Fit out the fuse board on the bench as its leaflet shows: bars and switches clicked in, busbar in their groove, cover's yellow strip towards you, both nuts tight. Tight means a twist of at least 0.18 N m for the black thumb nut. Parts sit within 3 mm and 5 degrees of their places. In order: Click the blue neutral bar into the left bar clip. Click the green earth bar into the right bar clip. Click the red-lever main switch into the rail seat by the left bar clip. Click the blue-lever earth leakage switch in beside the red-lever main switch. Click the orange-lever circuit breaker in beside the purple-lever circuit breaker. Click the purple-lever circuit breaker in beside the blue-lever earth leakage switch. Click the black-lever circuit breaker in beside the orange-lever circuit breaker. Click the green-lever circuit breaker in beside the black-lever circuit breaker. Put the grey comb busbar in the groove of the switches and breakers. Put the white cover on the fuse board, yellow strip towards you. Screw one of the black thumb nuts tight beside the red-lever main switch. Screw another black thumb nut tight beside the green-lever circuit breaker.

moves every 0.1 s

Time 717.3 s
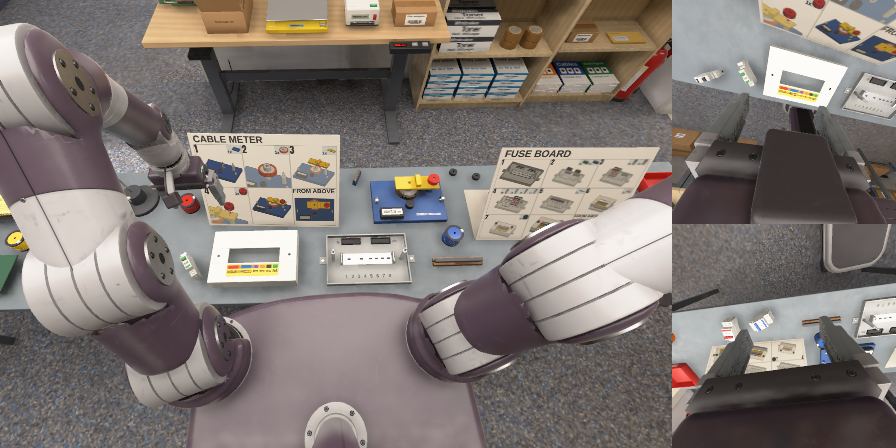C564 R628656300500600500400500491094e586546282 L422654341500600500600500509094e437544299

R499499499 L499499499
B498495498
B493483494
L502499498 B487469490
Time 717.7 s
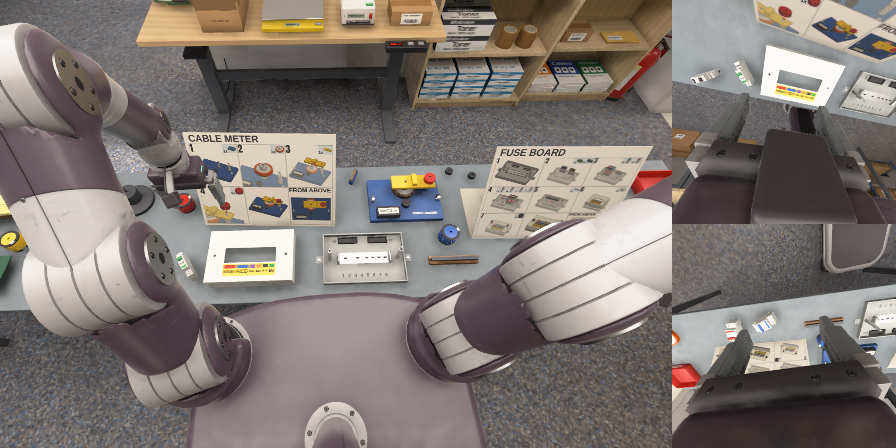C564 R629655300501600500400501491094e587546282 L423655341501600500600499509094e438544298

B482460487
B481458487
B484464488
B490477492
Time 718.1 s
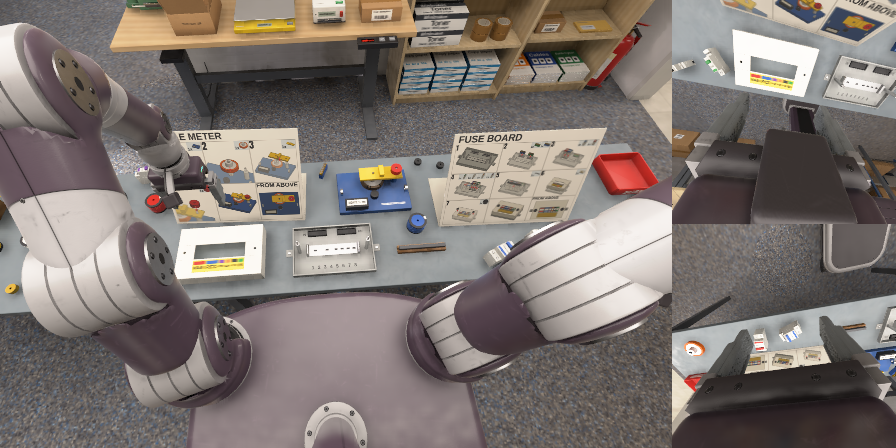C564 R626657301499600500400499491094e580546284 L421653341499600500600501509094e431544300

B497490497
B505493500
B512486500
B517476500
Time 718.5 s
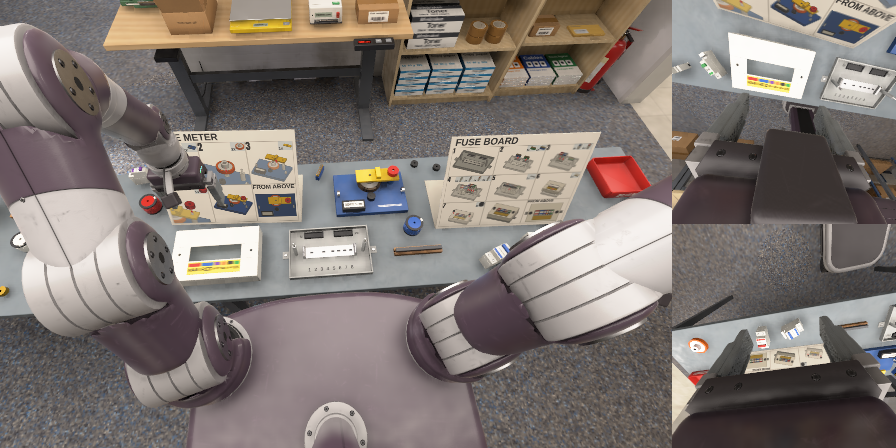C564 R629654301501600500400501491094e588546282 L423655341501600500600499509094e439544299

B523466500
B528458500
B532453500
B534450500
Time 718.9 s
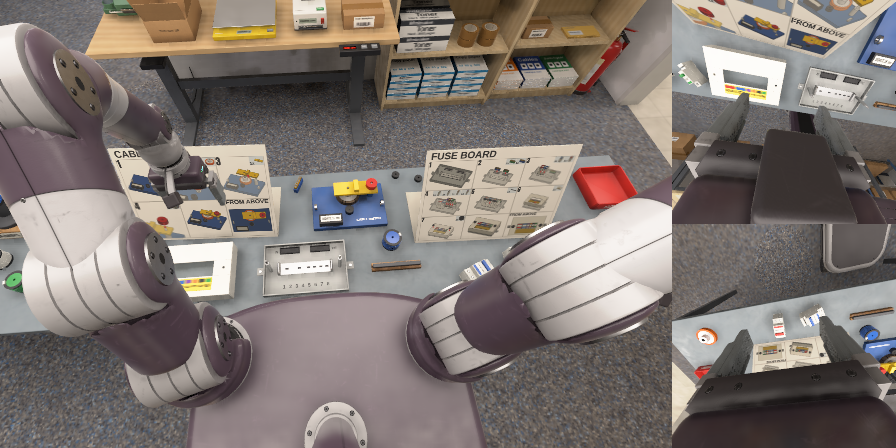C564 R627656301500600500400500491094e582546280 L422654341500600500600500509094e433544297

B536447500
B537446500
B537446500
B536448500
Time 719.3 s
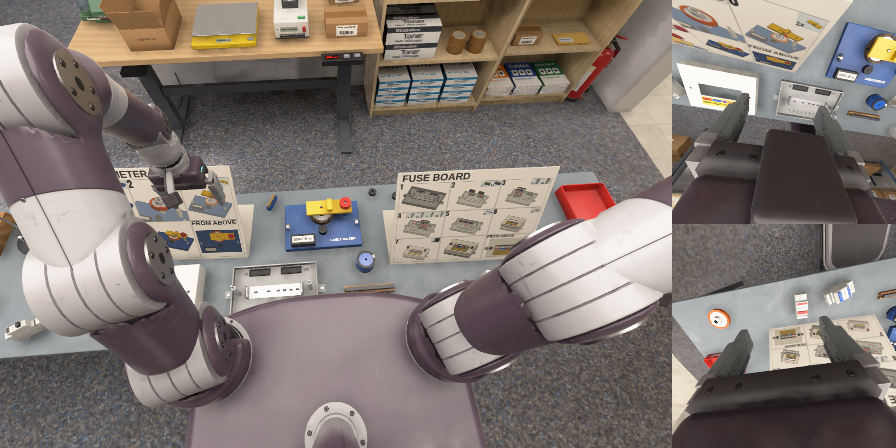C564 R628656300500600500400500491094e586546282 L422654341500600500600500509094e437544299

B533452500
B528458500
B523466500
B518473500
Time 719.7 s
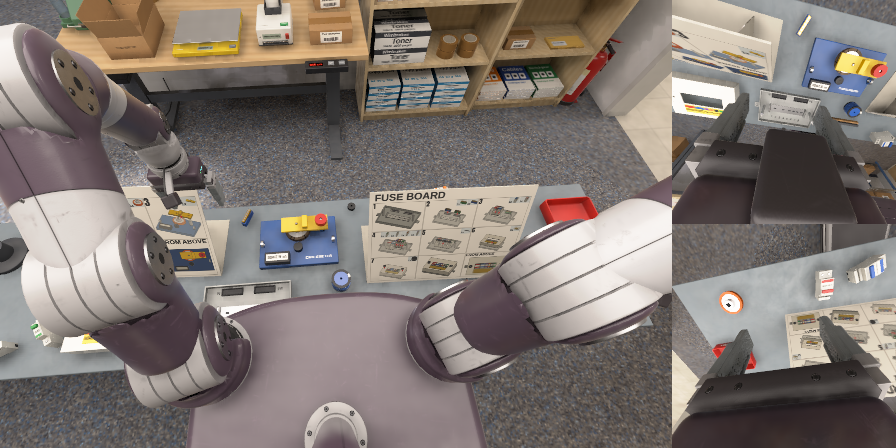C564 R627656300500600500400500491094e582546280 L421654340500600500600500509094e434544296

B513482500
B506491500
hold
hold
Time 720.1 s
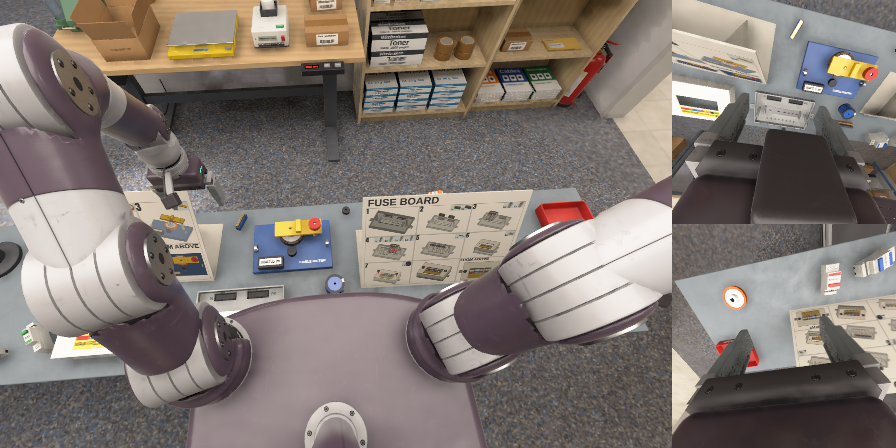C564 R627656300500600500400500491094e585546281 L421654340500600500600500509094e436544298

hold
hold
hold
R497498500500505500500 L502501505500496500500
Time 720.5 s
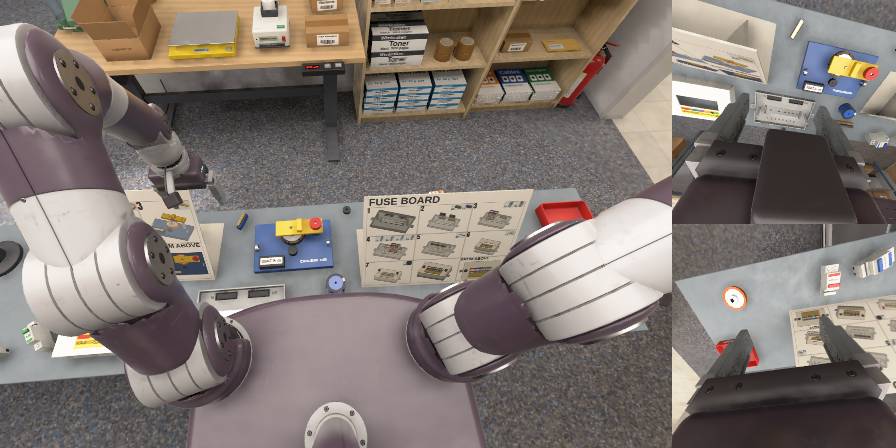C564 R627656300500600500400500492094e585546282 L422654341500600500600500509094e437544298

R491495501500512500500 L503503509501491501500
R482493509500520500500 L502506513501484502500
R474493518499527499497 L501510518502476503493
R468493525499534499500 L501513524503468504500
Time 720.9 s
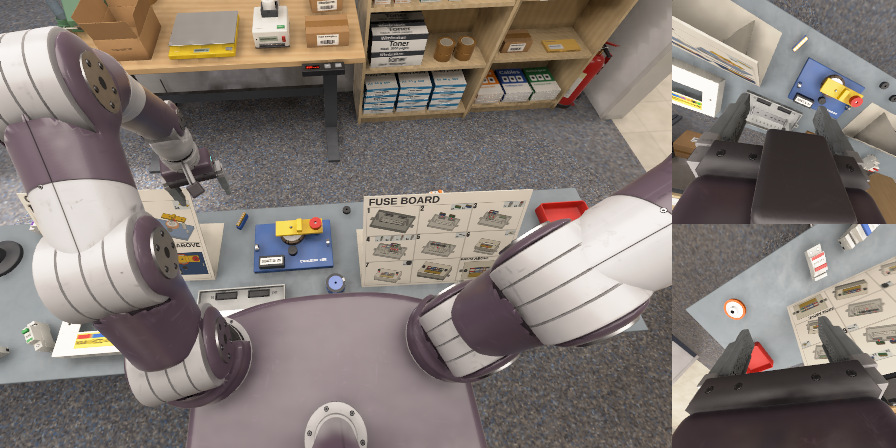C564 R619653306501600499404501526091e580544284 L423658349496600501592504538087e438547304

R465493530499539500500 L502514528505463505488
R463493532500541500500 L503515528506461505500
R463492533500542500495 L504516527506461504494
R462491532500542500500 L503520524506466503500
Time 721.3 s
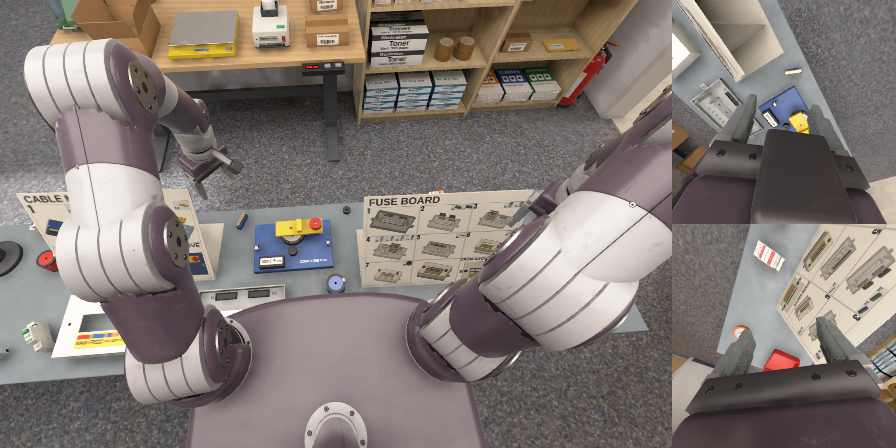C564 R605651318501600497431503573086e571541288 L425664359488599503561505579074e440555312

R462490532500542500497 L501525520506472503495
R462491531500542499500 L501533514505481502500
R463492531500542499500 L502539509504488501500
R463491532500542499500 L501545503
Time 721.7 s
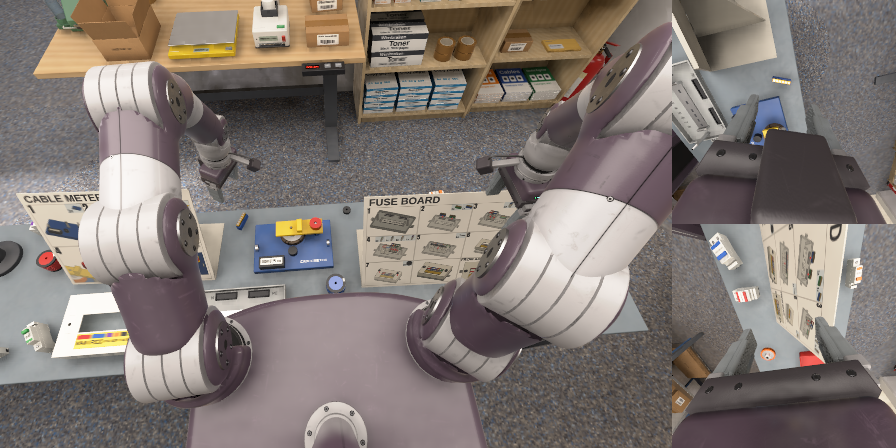C564 R588647334502600495496505600083e563540293 L426681367484599505532501595069e442567321

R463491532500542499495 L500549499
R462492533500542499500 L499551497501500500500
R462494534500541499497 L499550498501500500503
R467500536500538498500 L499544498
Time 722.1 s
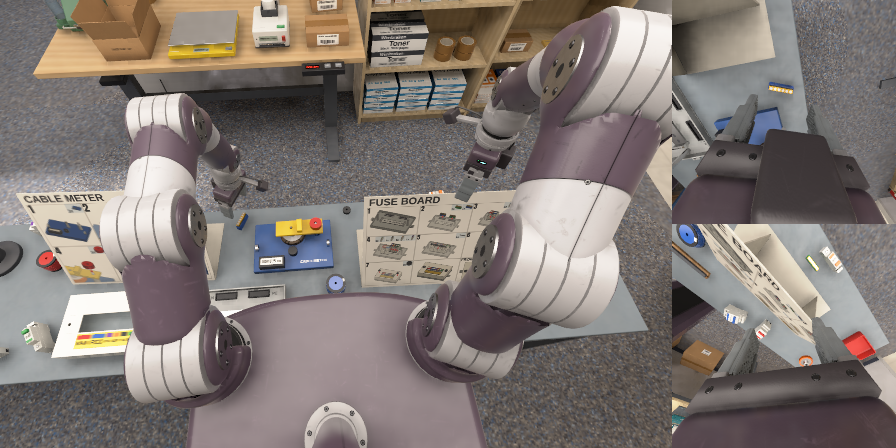C564 R572644349502600493555505583075e557542300 L426702367484599505531501595073e441584328

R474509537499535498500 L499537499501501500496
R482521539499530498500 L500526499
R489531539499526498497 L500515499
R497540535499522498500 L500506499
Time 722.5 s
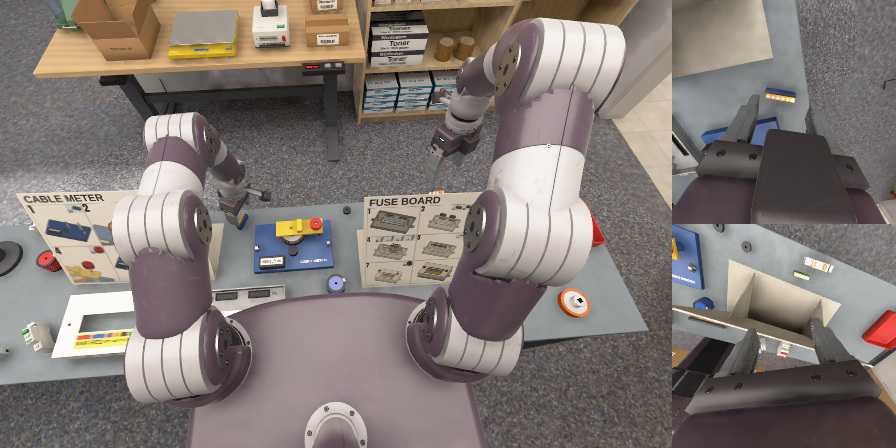C564 R565654365501599489585505552072e555552316 L425713366484599505532500595068e440594330

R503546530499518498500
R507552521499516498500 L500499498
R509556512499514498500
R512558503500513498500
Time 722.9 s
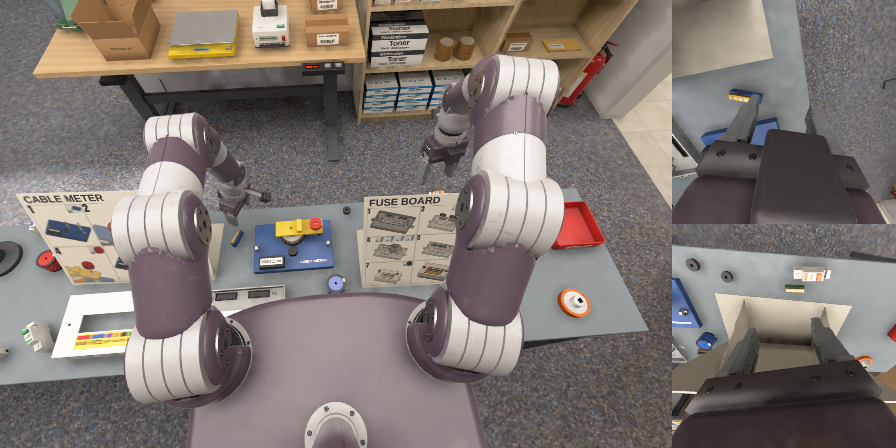C564 R568677373501599485595504530072e557571330 L425713366484599505532500595068e440594330

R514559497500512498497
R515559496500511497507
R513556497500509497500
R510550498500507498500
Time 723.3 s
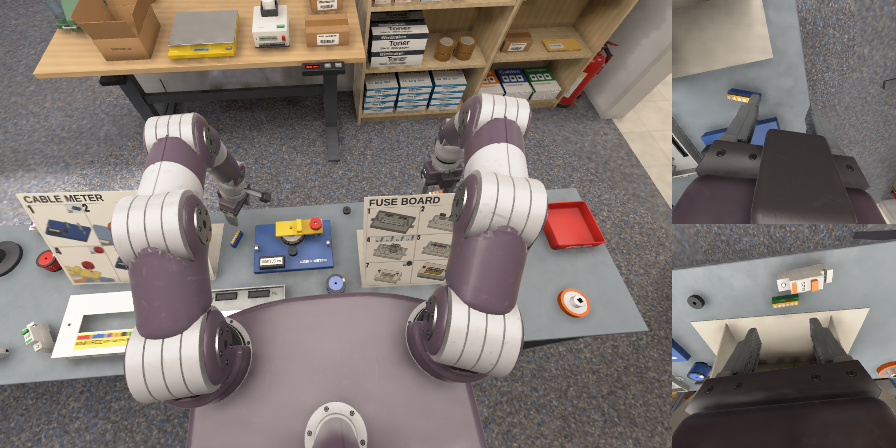C564 R573702372502598483599501515069e562591337 L425713366484599506532500595068e440594330

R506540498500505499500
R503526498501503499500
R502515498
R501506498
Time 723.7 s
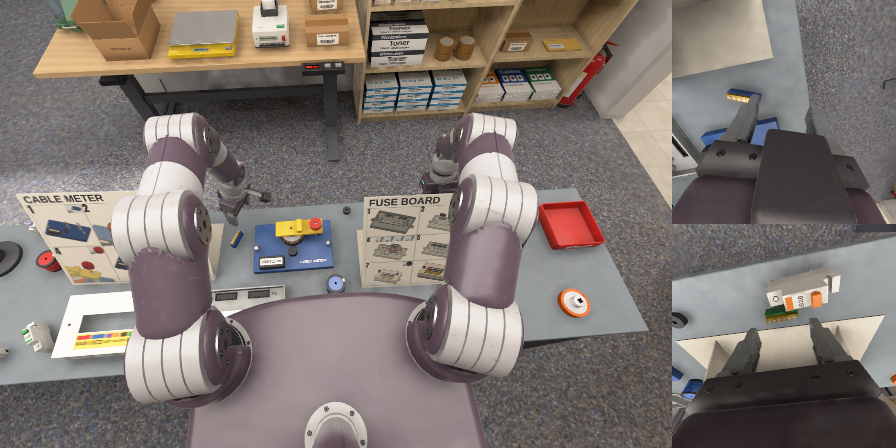C564 R575713372502598483599500511069e563602339 L425713366484599505532500595068e440594330

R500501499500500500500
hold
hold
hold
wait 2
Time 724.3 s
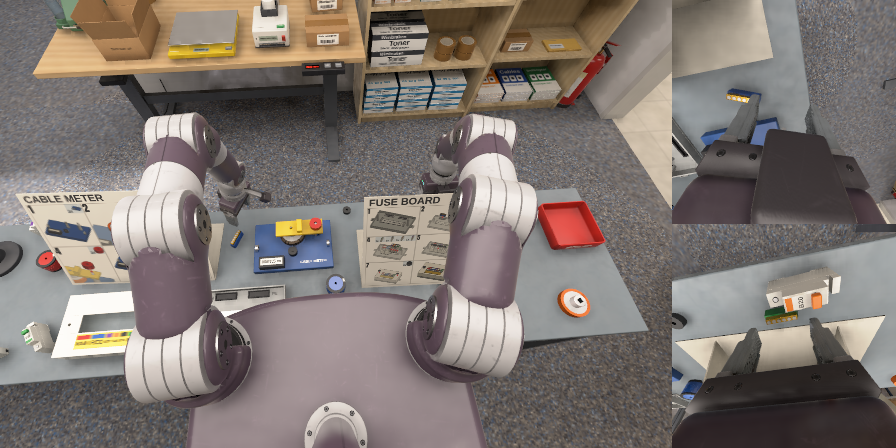C564 R575713372502598482599500511069e563603339 L425713366484599505532500595068e440594330

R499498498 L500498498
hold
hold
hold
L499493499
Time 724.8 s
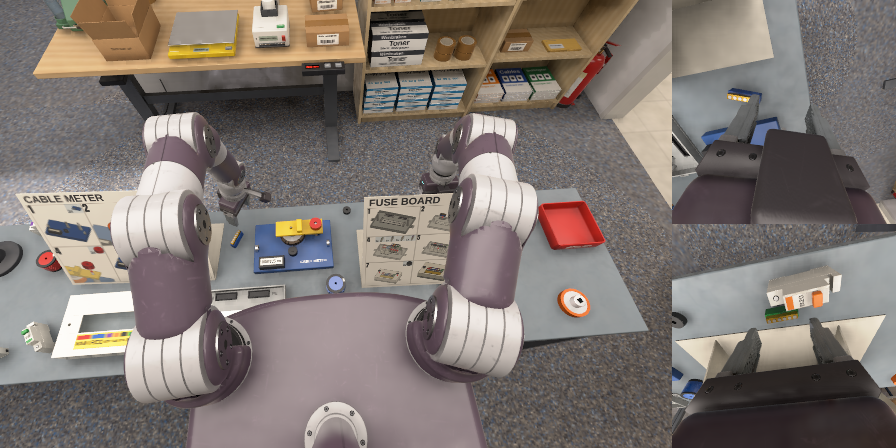C564 R575713372502598482599500511069e563603339 L425712366484599505532500595068e440594330

L499485499
L500474497
L500465495
L498463487
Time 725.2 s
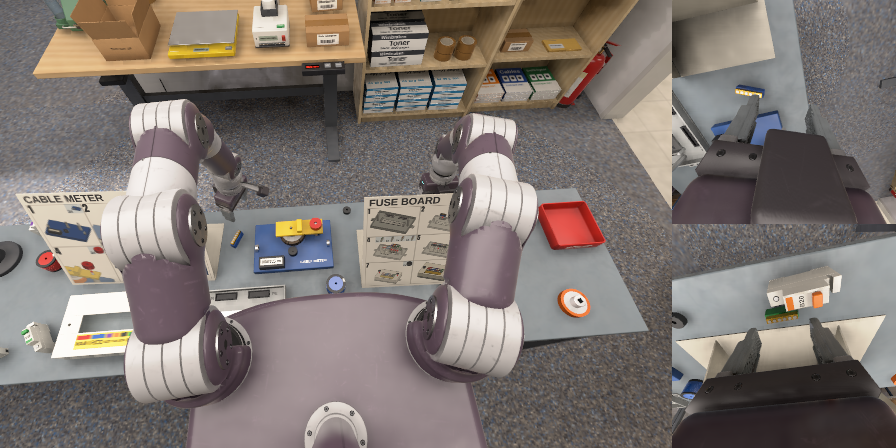C564 R575713372502598482599500511069e563603339 L425702365484598506532500595068e440585327

L496468478
L496483471499501500500
L495500468
R500499499 L496518472
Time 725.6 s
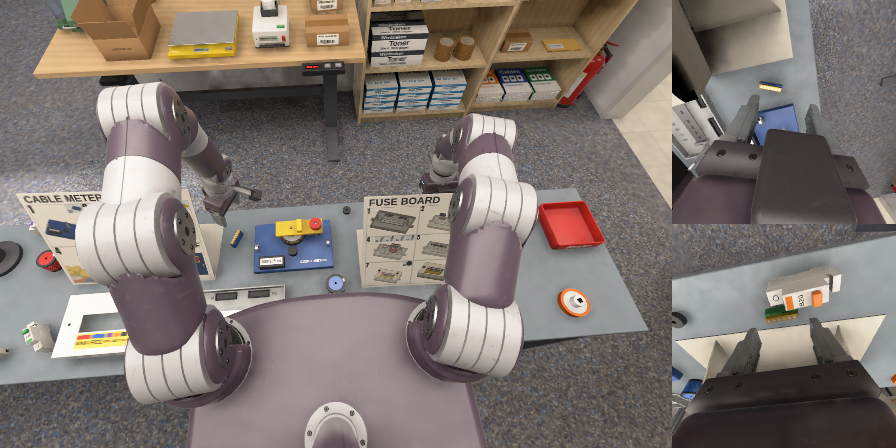C564 R575713372502598482599500511069e563603339 L424694356484598506533500594068e439575322

L498531480
L499535489
L499532495
L500524497
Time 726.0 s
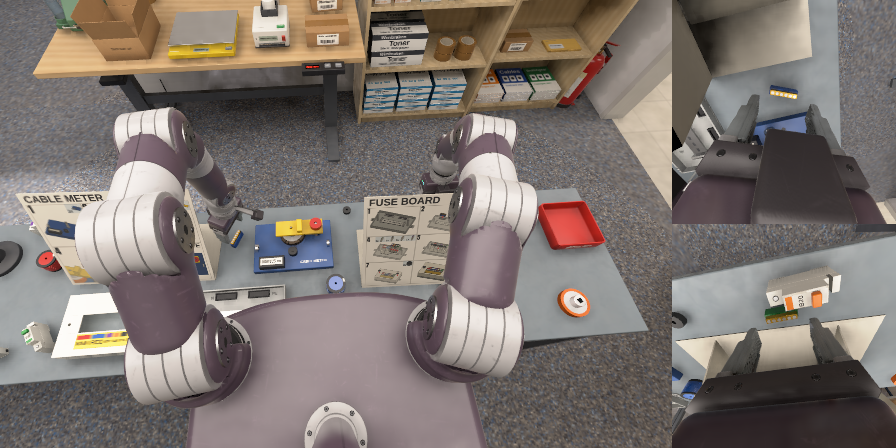C564 R575713372502598482599500511069e563603339 L423709349484599505533501594068e438587322

L500514498
L500506499
hold
L499499499
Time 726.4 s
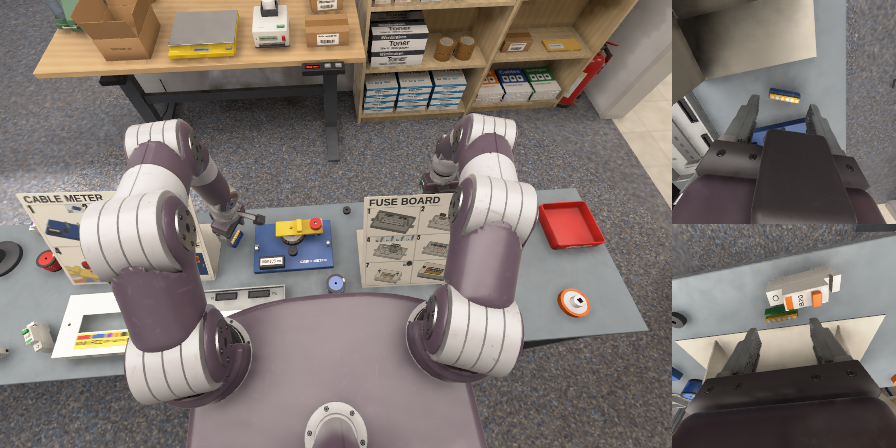C564 R575713372502598482599500511069e563602339 L423713349484599505533501594068e437591323

hold
hold
hold
L500508499501501500500
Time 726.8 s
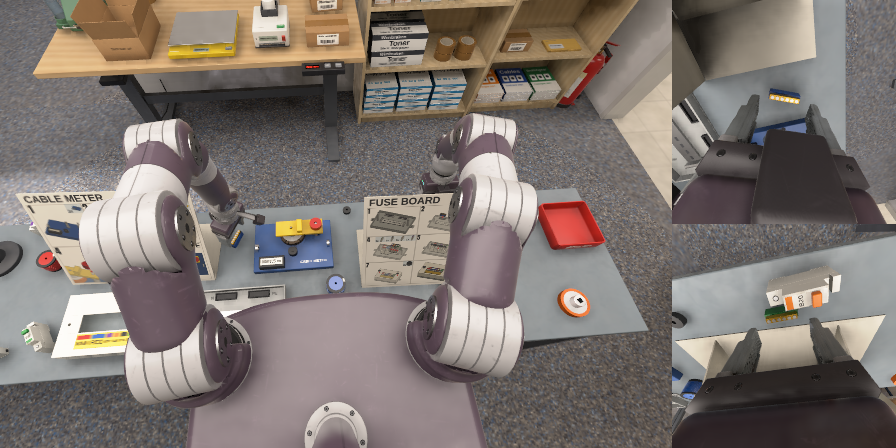C564 R575713372502598482599500511069e563603339 L423713349484599505533500594068e437591323

L500516499
L500519499
L500518499
L499515499
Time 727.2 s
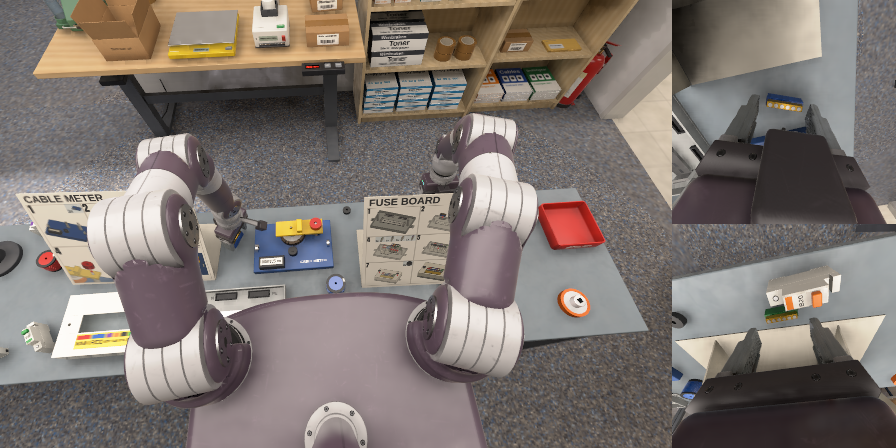C564 R575713372502598482599500511069e564603339 L423722349484599506534500594068e437598323

L499511500
L500505499
hold
L500499499
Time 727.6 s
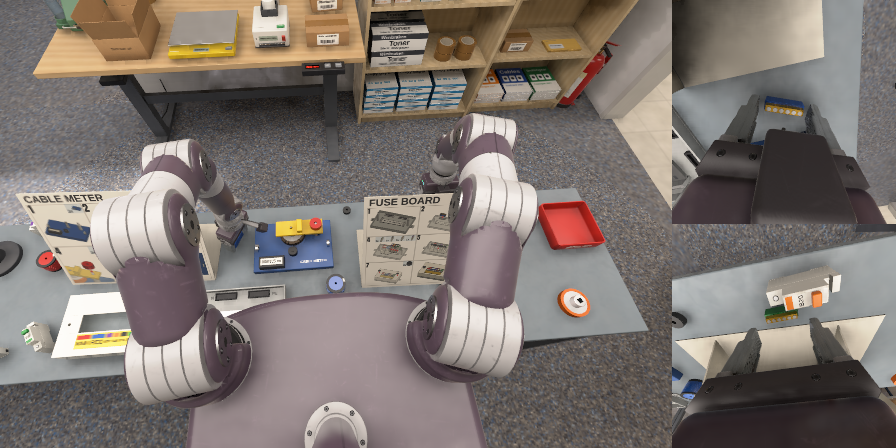C564 R575713372502598482599500511069e563602339 L423724349484598506534500594068e437601323

L500500499500500500460
L500500499500500500460
L500499498500500500460
L500499498500500500490
L500499499500500500490
L500499499500500500490
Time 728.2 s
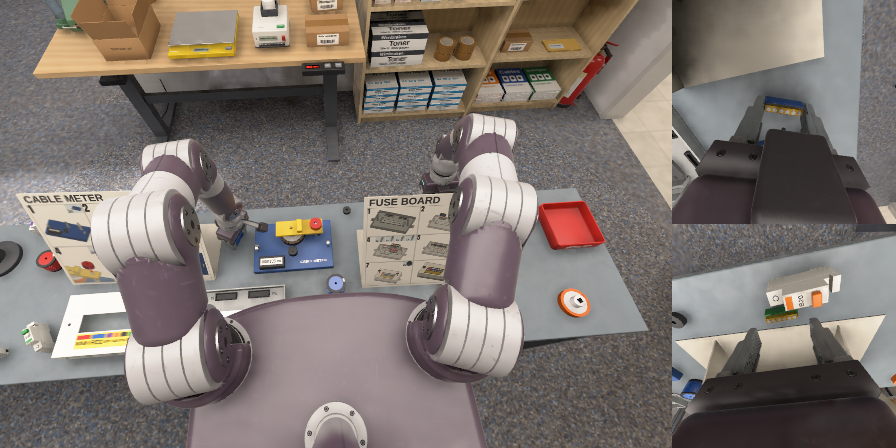C564 R575713372502598482599500511069e563603339 L423724349484598506534500594053e437601323

hold
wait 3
R500507500 L500493498500501500500
R500516500 L502485496500503500500
R499520499501499500500 L508476492498507498500
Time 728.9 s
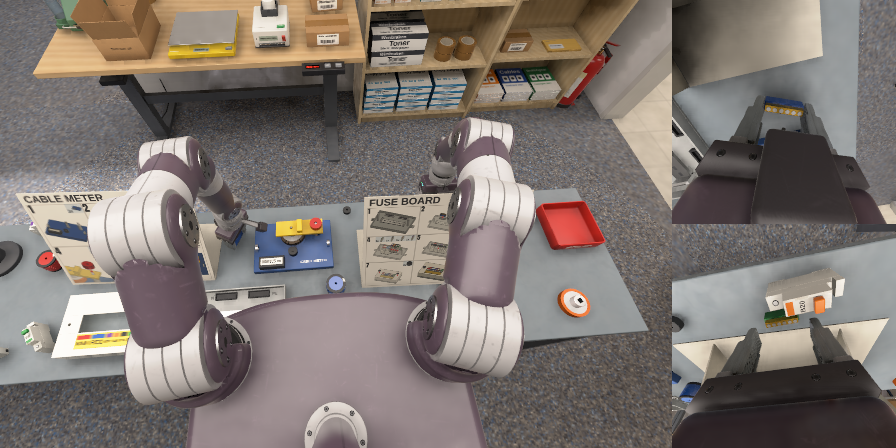C564 R575715372502598482599500511069e564606339 L423722349484598506535500594053e438598322

R499519499 L515467487496512497500
R499514499 L523461481495519495500
R499509499500500500460 L529460476494525494500
R500504500500500500460 L530464474495525493500
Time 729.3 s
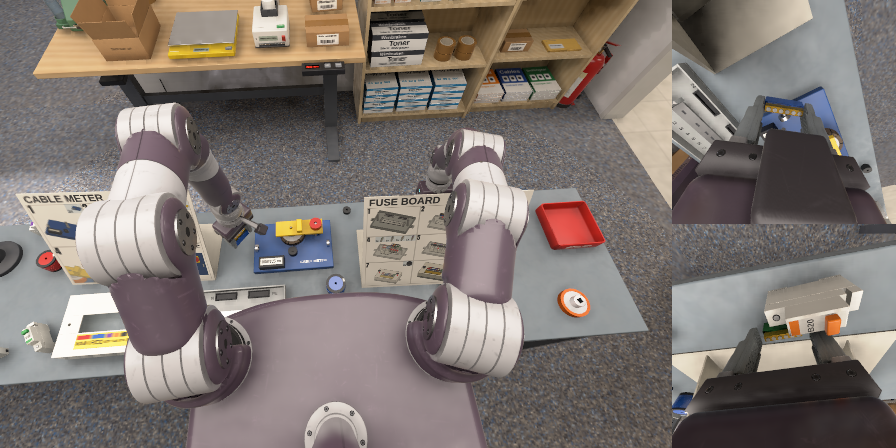C564 R574723372502598482599500512053e563613339 L432705342491600504560502580053e441580322

R500501499501500500460 L527471476496522493500
R500501499501500500490 L520480481497517495500
R500501499500500500490 L512489487497511497500
R500501499500500500490 L506495492498505498500
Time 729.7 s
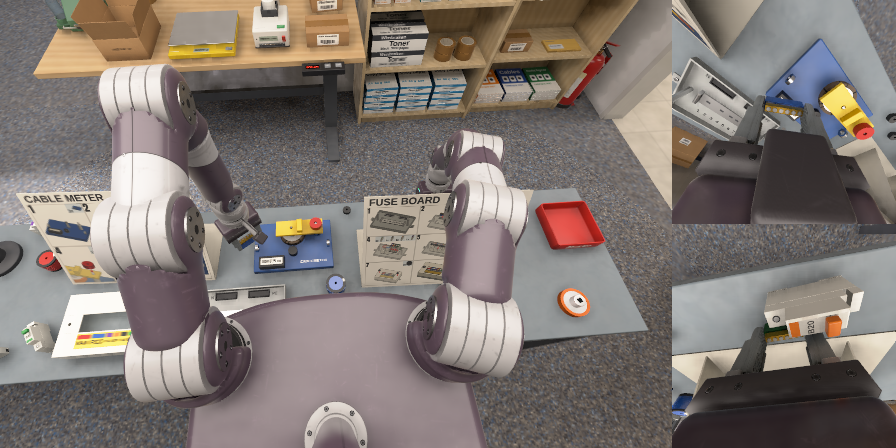C564 R575723373502599483599500512053e563613340 L441695335499600501578501563053e443569324

hold
hold
hold
hold
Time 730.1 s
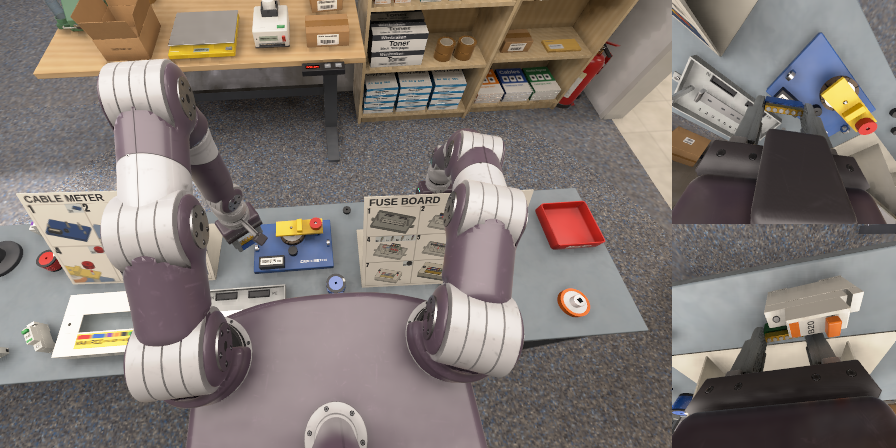C564 R575723373502598483599500512053e563613340 L442695335500600500579500562053e443568325

R500493498
R500483498501499500500
R496471499501496500500
R490462499500493501500
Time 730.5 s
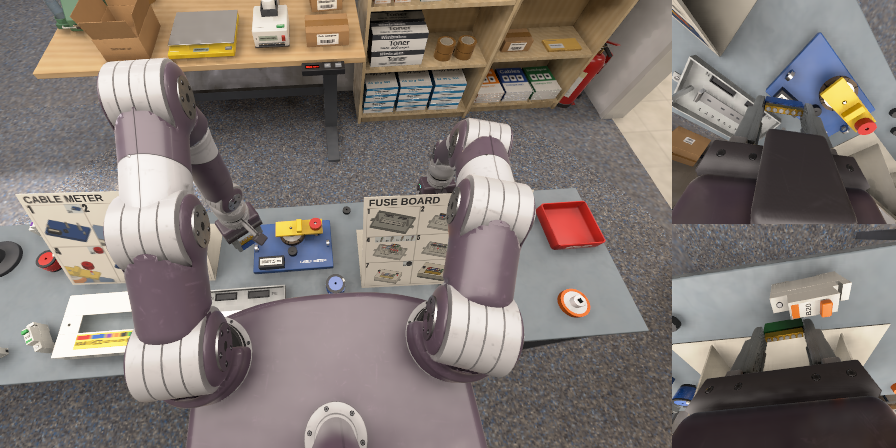C564 R573715372503599485599500516053e563605339 L442695334500600500579500562053e443568324

R486453500501490502500
R483447500501487503500
R480445499501485503500
R478444499501483503500
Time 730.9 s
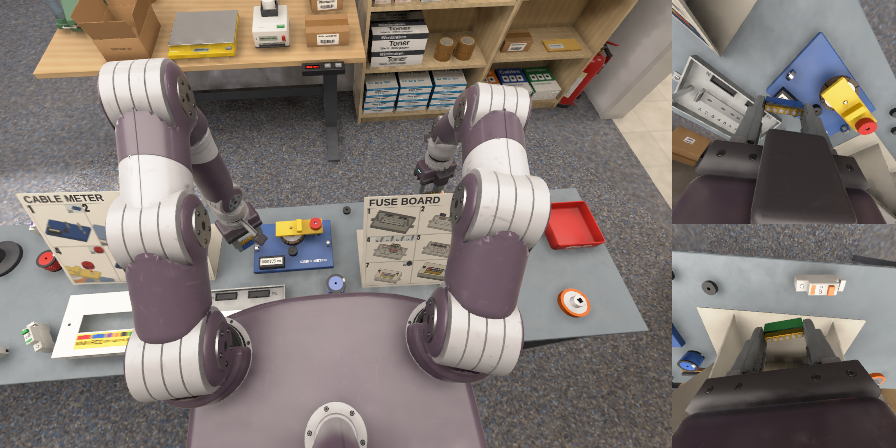C564 R566693373502599488593502535053e558585336 L442695334500600500579500562053e443568325

R478444499502482503500
R478444499502482503500
R478445499501483502500
R477445499501482502500
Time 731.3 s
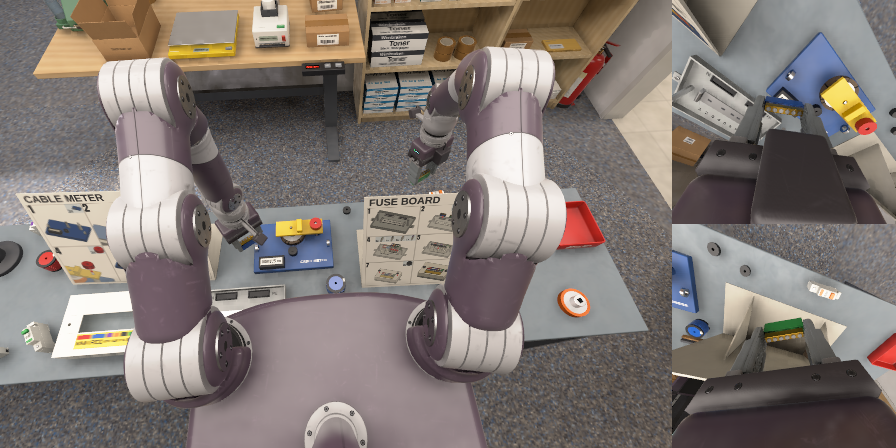C564 R558672373502600492583503556053e552566328 L442695335500600500579500562053e443568325

R477447494502479503500
R478451486502476503500
R478458474502471502500
R478467464502467502500
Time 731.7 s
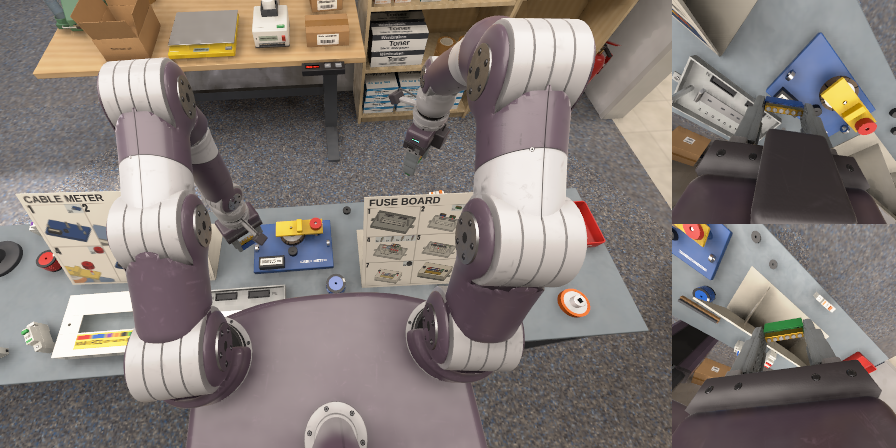C564 R547650365501600498551502586053e547551314 L442695334500600500579500562053e443568325

R481477457502464502500
R486486455502464501500
R491495460501468501500
R496501468500474500500
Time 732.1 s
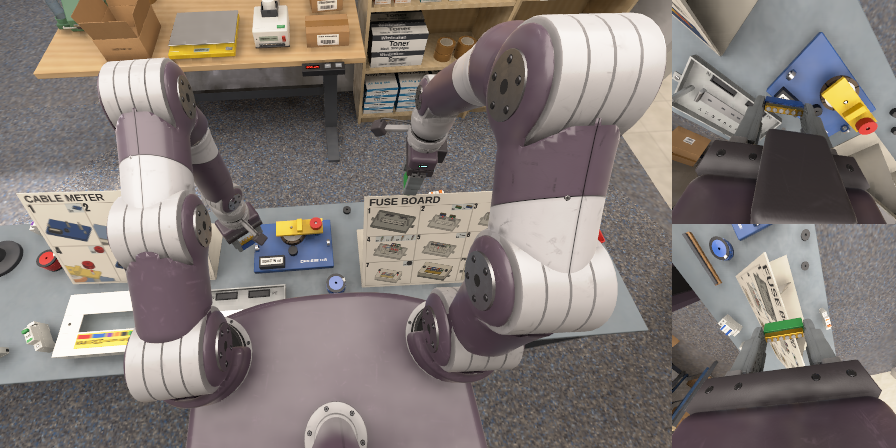C564 R542645350500600501509499600053e544540298 L442695335500600500579500562053e443568326

R499505479499482500500
R500505488499489500500
R501502493
hold
